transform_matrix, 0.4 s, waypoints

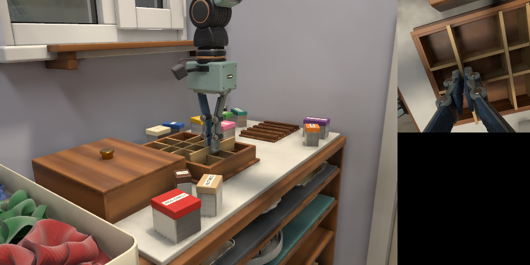R 544 110 854, 0 1 -100, 100 -1 0, 4. Camera 112 670 1080, 62 -74 -27, -77 -64 -3
matrix: 0.006 1.000 -0.002 0.544 1.000 -0.006 0.012 0.110 0.012 -0.002 -1.000 0.854; gripper: 0.004

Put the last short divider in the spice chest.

matrix: 0.004 1.000 -0.003 0.544 1.000 -0.004 0.012 0.108 0.012 -0.003 -1.000 0.853; gripper: 0.000
